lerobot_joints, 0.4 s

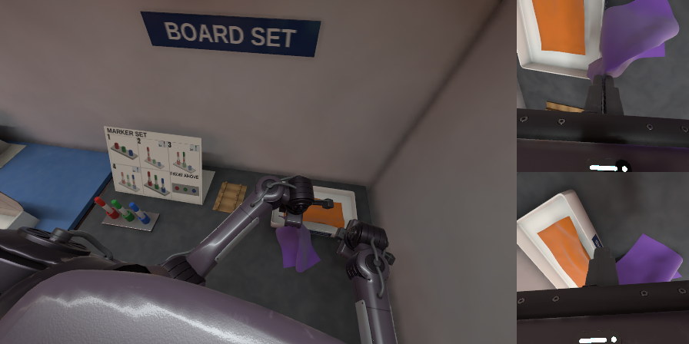R joints -6 -2 -13 97 11 -72 100, 480 -134 933, 32 6 -95, -94 16 -30, 0. L joints 12 0 -22 89 -47 -92 -10, 478 48 982, 17 4 -98, -96 -20 -18, 2. Torso joints 946. Base. Camera 126 26 1650, 58 23 -79, 37 -93 0
{"right_j1.pos": -6.2, "right_j2.pos": -1.6, "right_j3.pos": -12.9, "right_j4.pos": 96.8, "right_j5.pos": 10.7, "right_j6.pos": -71.6, "right_j7.pos": 100.3, "right_grip.pos": 0, "left_j1.pos": 11.5, "left_j2.pos": 0.2, "left_j3.pos": -22.1, "left_j4.pos": 89.2, "left_j5.pos": -46.7, "left_j6.pos": -91.9, "left_j7.pos": -9.7, "left_grip.pos": 2, "t1.pos": 945.6, "forward.pos": 0.0, "left.pos": 0.0, "turn_left.pos": 0.0}

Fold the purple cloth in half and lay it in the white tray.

{"right_j1.pos": -27.0, "right_j2.pos": -8.0, "right_j3.pos": -9.9, "right_j4.pos": 99.4, "right_j5.pos": 1.5, "right_j6.pos": -39.9, "right_j7.pos": 132.6, "right_grip.pos": 39, "left_j1.pos": 11.8, "left_j2.pos": 0.1, "left_j3.pos": -22.2, "left_j4.pos": 88.9, "left_j5.pos": -46.7, "left_j6.pos": -91.8, "left_j7.pos": -9.7, "left_grip.pos": 0, "t1.pos": 945.3, "forward.pos": 0.0, "left.pos": 0.1, "turn_left.pos": 0.0}
